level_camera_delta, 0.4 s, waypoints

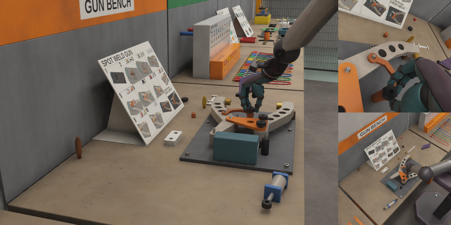R 268 402 1223, 0 100 1, -54 -1 84, 14, tips 7 33 122, 24 65 125, 6 58 124, -10 43 56, -22 41 51. Base. Camera 487, 0 32 95, 100 1 0

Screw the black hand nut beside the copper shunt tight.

R496499496500499500526t507484502i501514500m500518501r500499502l501498503 B500500501
